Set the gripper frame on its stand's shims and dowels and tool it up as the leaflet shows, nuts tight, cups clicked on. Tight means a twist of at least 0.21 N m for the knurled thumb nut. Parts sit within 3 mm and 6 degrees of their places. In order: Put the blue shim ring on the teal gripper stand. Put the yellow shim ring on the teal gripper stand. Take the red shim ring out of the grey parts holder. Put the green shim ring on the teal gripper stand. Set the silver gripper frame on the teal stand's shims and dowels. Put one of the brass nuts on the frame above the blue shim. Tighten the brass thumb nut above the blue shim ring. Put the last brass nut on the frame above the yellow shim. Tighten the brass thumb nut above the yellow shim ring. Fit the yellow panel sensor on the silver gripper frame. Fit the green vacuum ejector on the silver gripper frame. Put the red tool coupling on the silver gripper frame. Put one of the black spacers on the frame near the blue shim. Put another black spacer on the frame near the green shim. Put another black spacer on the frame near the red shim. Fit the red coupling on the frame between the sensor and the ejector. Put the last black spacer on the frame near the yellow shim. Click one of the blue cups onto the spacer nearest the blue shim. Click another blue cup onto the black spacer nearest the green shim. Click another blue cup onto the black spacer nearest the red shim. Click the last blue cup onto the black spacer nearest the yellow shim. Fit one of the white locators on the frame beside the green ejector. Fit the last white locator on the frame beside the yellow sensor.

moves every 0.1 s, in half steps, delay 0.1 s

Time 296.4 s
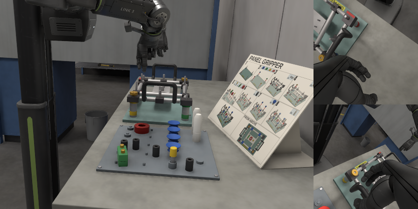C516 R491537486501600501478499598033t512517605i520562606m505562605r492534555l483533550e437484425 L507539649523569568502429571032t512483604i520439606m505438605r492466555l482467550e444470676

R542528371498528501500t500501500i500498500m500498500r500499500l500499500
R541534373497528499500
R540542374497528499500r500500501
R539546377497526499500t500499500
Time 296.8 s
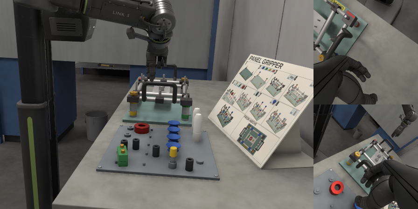C516 R500542461500600501496499600027t513520604i520560606m505559605r492533555l482532550e433484424 L507539649523569568502429571032t512483604i520439606m505438605r492466555l482467550e444470676

R539552377497526499500l500501500
R538556380497526499500
R538562383497528499500
R536566388497528499500
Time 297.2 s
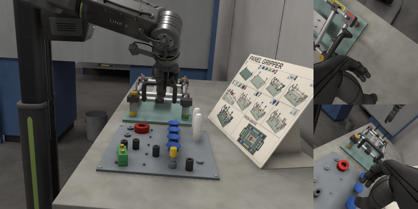C516 R506549442500600502510498599028t513519604i520560606m505559605r492534556l482533550e437484425 L507539649523569568502429571032t512483604i520439606m505438605r492466555l482467550e444470676

R533568399497526499500
R528566414496522498500
R520562435495518499500
R513554455495514499500
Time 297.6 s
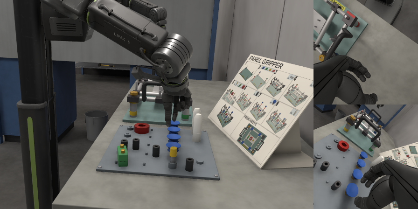C516 R513562423500600502526498596028t513519604i520560606m505559605r492534556l482533550e451488429 L507539648523569568502429571032t512483604i520439606m505438605r492466555l482467550e444470676

R506542475497510499500
R503528489
R499514498
hold
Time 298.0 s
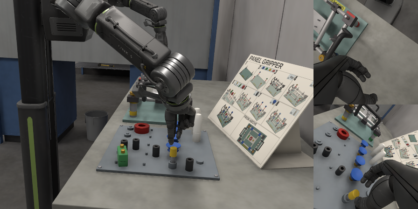C516 R514569419500600501532499595028t513519604i520560606m505559605r492534556l482533550e456491431 L507539648523569568502429571032t512483604i520439606m505438605r492466555l482467550e444470676

R498500501
hold
hold
R499506503
R499516503
